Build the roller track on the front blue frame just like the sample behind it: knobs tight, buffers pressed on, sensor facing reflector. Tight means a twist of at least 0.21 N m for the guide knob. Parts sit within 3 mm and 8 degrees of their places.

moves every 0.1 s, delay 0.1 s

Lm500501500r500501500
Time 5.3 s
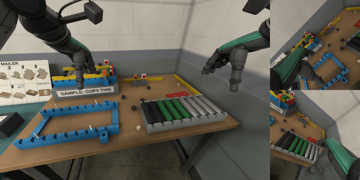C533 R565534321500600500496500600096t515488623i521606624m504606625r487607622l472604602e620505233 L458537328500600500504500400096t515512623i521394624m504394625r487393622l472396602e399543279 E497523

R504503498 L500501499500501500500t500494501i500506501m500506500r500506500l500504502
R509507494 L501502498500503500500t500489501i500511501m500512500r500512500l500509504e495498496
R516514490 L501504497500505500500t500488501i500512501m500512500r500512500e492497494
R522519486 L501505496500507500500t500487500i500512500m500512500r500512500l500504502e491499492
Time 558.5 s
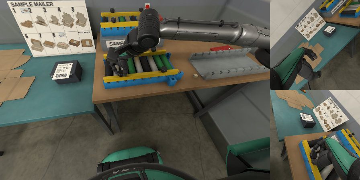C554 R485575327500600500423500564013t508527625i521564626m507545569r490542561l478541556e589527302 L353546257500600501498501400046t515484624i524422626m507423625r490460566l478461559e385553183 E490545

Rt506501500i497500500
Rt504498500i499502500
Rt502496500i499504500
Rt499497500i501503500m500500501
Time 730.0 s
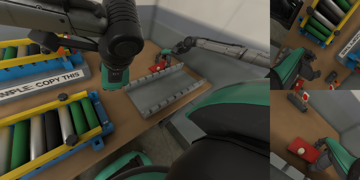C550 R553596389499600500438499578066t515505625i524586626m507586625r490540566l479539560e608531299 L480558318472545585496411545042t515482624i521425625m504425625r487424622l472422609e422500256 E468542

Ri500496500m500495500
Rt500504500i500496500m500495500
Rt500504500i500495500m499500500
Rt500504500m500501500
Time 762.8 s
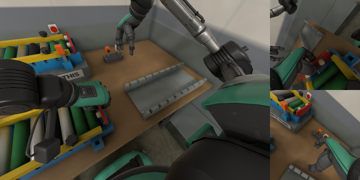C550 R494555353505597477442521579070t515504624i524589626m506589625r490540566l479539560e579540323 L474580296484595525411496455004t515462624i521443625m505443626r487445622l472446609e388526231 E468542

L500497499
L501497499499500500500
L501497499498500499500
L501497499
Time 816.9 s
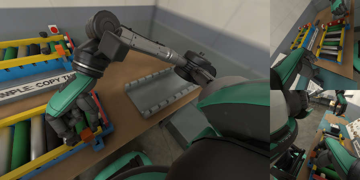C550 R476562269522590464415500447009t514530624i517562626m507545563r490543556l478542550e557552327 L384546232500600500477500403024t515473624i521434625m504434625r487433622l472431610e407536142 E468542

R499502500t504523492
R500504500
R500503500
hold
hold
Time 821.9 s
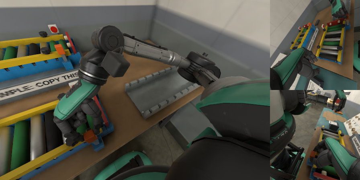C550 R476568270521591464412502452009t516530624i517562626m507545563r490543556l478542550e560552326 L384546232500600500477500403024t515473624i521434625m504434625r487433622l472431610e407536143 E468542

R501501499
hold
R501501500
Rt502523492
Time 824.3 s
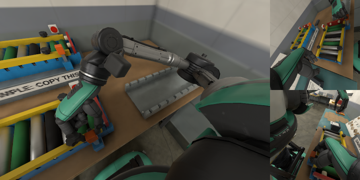C550 R476568270522591465414501449009t516530624i516563626m507545563r490543556l478542550e560553326 L384546232500600500477500403024t515473624i521434625m504434625r487433622l472431610e407536143 E468542

R501501500
R500501500
R500501500
R501501500
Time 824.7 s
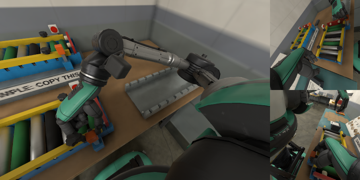C550 R476569270522591465414501449009t516530624i516563626m507545563r490543556l478542550e561553326 L384546232500600500477500403024t515473624i521434625m504434625r487433622l472431610e407536143 E468542

R501501500
R500501500
R500501501
R500501500
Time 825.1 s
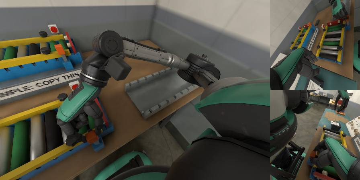C550 R476570269522591465414501449009t516530624i516563626m507545563r490543556l478542550e561553326 L384546232500600500477500403024t515473624i521434625m504434625r487433622l472431610e407536143 E468542

R500501500
hold
R501501500
hold
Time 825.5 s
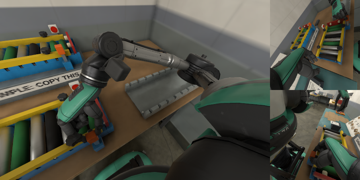C550 R476570270522591465414501449009t516530624i516563626m507545563r490543556l478542550e561554326 L384546232500600500477500403024t515473624i521434625m504434625r487433622l472431610e407536143 E468542

R500500500
hold
hold
hold
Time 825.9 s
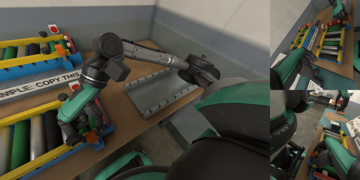C550 R476570270522591465414501449009t516530624i516563626m507545563r490543556l478542550e561554326 L384546232500600500477500403024t515473624i521434625m504434625r487433622l472431610e407536143 E468542

R500500500
R501501500
R501503500
R501503500
R500503500
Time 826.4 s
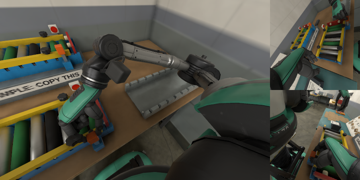C550 R476571270522591465414501449009t516530624i516563626m507545563r490543556l478542550e561554326 L384546232500600500477500403024t515473624i521434625m504434625r487433622l472431610e407536143 E468542

R500502500
R500502500
R500503501500501500500
R500503501
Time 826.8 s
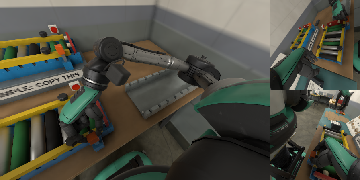C550 R476573270522591465414501449009t516530624i516563626m507545563r490543556l478542550e561555325 L384546232500600500477500403024t515473624i521434625m504434625r487433622l472431610e407536143 E468542

R501503500
R501503500
R500503500
R500504500
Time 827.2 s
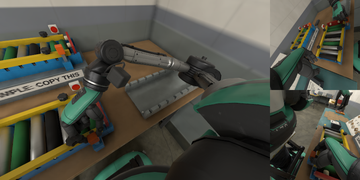C550 R476574270521591464414501450009t516530624i516563626m507545563r490543556l478542550e562555325 L384546232500600500477500403024t515473624i521434625m504434625r487433622l472431610e407536143 E468542

R501505500
R500499500
R500499500
hold
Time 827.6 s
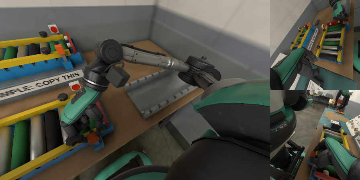C550 R476573270522591464414501449009t516530624i516563626m507545563r490543556l478542550e562555325 L384546232500600500477500403024t515473624i521434625m504434625r487433622l472431610e407536143 E468542

R501500500
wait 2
Rt502514496i502487496
Rt500502499i500498499
Rt500499500i500501500
Rt500499500i500501500
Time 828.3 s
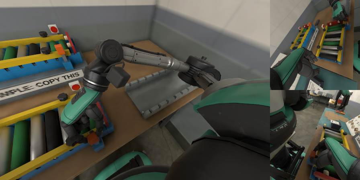C550 R476573270522591464414501450010t516529624i516563626m507545563r490543556l478542550e562555325 L384546232500600500477500403024t515473624i521434625m504434625r487433622l472431610e407536143 E468542

Rt500498500i500501500
Rt500498500i500502500
Rt500493500i500508500m500499503r500498502l500499502
Rm500498507r500497504l500499503
Rt499496500i499505500m500498507r500498506l501498506
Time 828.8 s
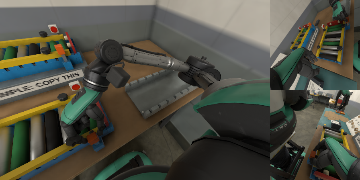C550 R476574270522591464414501450016t516525624i516568626m507545563r490543556l478542551e562555325 L384546232500600500477500403024t515473624i521434625m504434625r487433622l472431610e407536143 E468542

Rm500500507l500499503
Rm499500505r500500503l501498504
Rr500500502l501499503
Rr500500502l501499503
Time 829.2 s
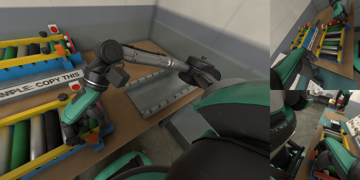C550 R476574270522591464414501450022t515521624i515573626m507543572r490540562l478540556e562555325 L384546232500600500477500403024t515473624i521434625m504434625r487433622l472431610e407536143 E468542

Rr500500502
Rm500501501r500500502l500500501
R500498500r500500502
R500492500
R500484500
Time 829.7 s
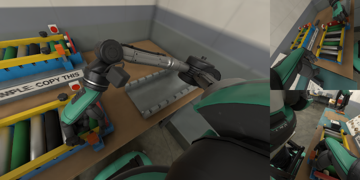C550 R476573270522591464414501450022t515521624i515573626m506543574r490540565l479539559e562555325 L384546232500600500477500403024t515473624i521434625m504434625r487433622l472431610e407536143 E468542

R501478501
R503475502
R507476506500502500500
R512479510501504500500
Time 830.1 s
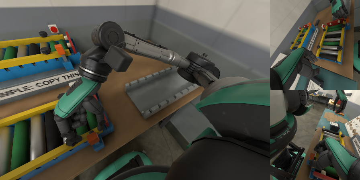C550 R477565270522591465414501450022t515521624i515573626m506544574r490540566l479539559e560552326 L384546232500600500477500403024t515473624i521434625m504434625r487433622l472431610e407536143 E468542

R518484516501505501500
R521487519501505501500
R522489520501505501500
R522489520501506501500
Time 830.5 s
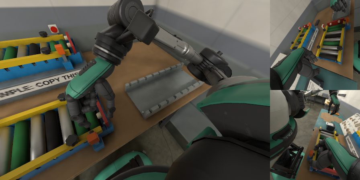C550 R484557277518592465410500456022t515521624i515573626m506544574r490540566l479539559e570548325 L384546232500600500477500403024t515473624i521434625m504434625r487433622l472431610e407536143 E468542

R522490521501506500500
R521490523502507500500e532485486
R519492525503509500500e531484484
R517494527504510500500e528486483
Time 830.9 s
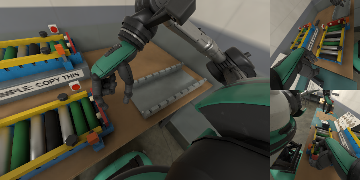C550 R493553286513593465406500465022t515521624i515573626m506544574r490540566l479539559e585542319 L384546232500600500477500403024t515473624i521434625m504434625r487433622l472431610e407536142 E468542

R515495527504510500500
R514495528504511500500
R514495528504511500500
R514496528504511500500
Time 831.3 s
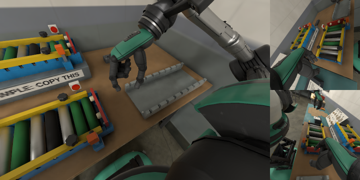C550 R500550298507595469402501481022t515521624i515573626m506544574r490540566l479539559e596537312 L384546232500600500477500403024t515473624i521434625m504434625r487433622l472431610e407536143 E468542

R514495529504511500500
R515495529504511500500
R515494528504511500500
R514494527504511500500
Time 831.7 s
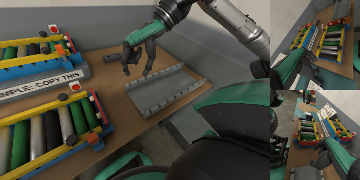C550 R506548311502596474400501498022t515521624i515573626m506544574r490540566l479539559e604532304 L384546232500600500477500403024t515473624i521434625m504434625r487433622l472431610e407536142 E468542

R513495527504511500500
R513497527504510500500
R511497525504509500500
R509497520503508500500
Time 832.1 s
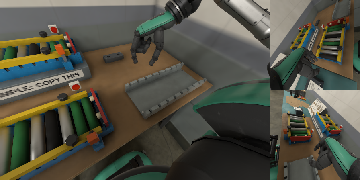C550 R511546323498598479401501514022t515521624i515573626m506544574r490540566l479539559e608528299 L384546232500600500477500403024t515473624i521434625m504434625r487433622l472431610e407536143 E468542

R508497515502506500500
R505498509501504500500
R502499504
hold
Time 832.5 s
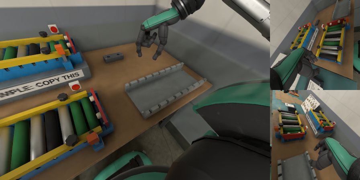C550 R515545330496598482403500523022t515521624i515573626m506544574r490540566l479539559e609527296 L384546232500600500477500403024t515473624i521434625m504434625r487433622l472431610e407536142 E468542

hold
R500500500t500499500i500501500 Lt500502500i500498500m500498500r500498500l500498500
Rt500493500i500506500 Lt500507500i500492500m500493500r500492500l500492500
Rt500488500i500512500 Lt500513500i500487500m501487500r501489500l500488500
Rt500484500i500516500 Lt500516500i500484500m501484500r501488500l501486500
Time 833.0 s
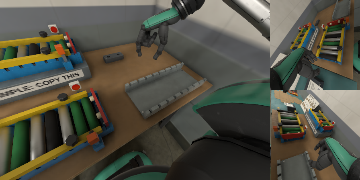C550 R515545330496598482403500524028t515517624i515577626m506544574r490540566l479539559e609527296 L384546232500600500477500403033t515477625i521429625m504429625r487428622l472426610e407536143 E468542

Rt500482500i500517500 Lt500518500i500483500m500483500r500486500l500484498
Rt501484500i500517499 Lt500518500i500483500m500483500r500483500l500484496
Rt500484499i500514498 Lt500518499i500483500m500483500r500479500l500485495
Rt500489499i500509498 Lt501516498i500487499m500484500r500483500l500487494
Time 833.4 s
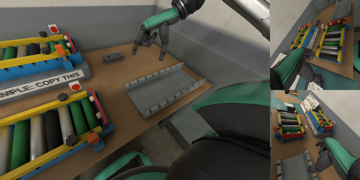C550 R515545330496598482403500523060t515496625i515600625m506544574r490540566l479539559e609527296 L384546232500600500477500403077t515499625i521407625m504407625r488409622l472406607e407536143 E468542

Lm500489500
Lt500505499i500495499r500494500
hold
hold
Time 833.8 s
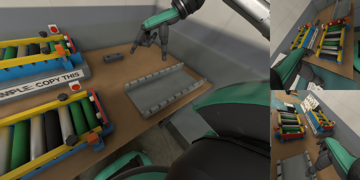C550 R515545330496598482403500523072t515488623i515605624m506544574r490540566l479539559e609527296 L384546232500600500477500403096t515512623i521395624m504394625r488394622l472396602e407536143 E468542

hold
hold
hold
hold
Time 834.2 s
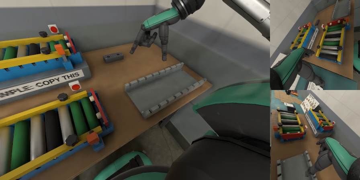C550 R515545330496598482403500523072t515488623i515605624m506544574r490540566l479539559e609527296 L384546232500600500477500403096t515512623i521394624m504394625r488393622l472395602e407536143 E468542

hold
hold
hold
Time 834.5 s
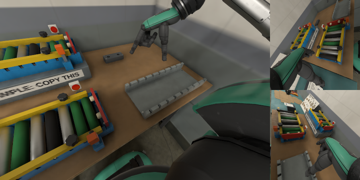C550 R515545330496598482403500523072t515488623i515605624m506544574r490540566l479539559e609527296 L384546232500600500477500403096t515512623i521394624m504394625r488393622l472395602e407536142 E468542

hold
hold
hold
hold
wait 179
done
